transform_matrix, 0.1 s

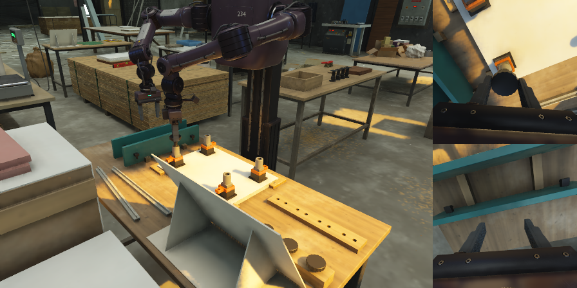R 303 -360 150, 0 0 -100, 96 -27 0, 68. L 382 -97 149, 0 0 -100, 59 80 0, 46. Base. Camera 1128 744 625, -70 -58 -42, -65 76 1
right matrix: 0.266 0.964 0.003 0.303 0.964 -0.266 0.001 -0.360 0.002 0.003 -1.000 0.150; gripper: 0.068
left matrix: -0.805 0.593 -0.003 0.382 0.593 0.805 0.000 -0.097 0.002 -0.002 -1.000 0.149; gripper: 0.046
base: 0.000 0.000 0.000

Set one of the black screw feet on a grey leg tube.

right matrix: 0.265 0.964 0.003 0.303 0.964 -0.265 0.001 -0.360 0.001 0.003 -1.000 0.150
left matrix: -0.805 0.593 -0.002 0.382 0.593 0.805 0.000 -0.098 0.001 -0.001 -1.000 0.135; gripper: 0.036
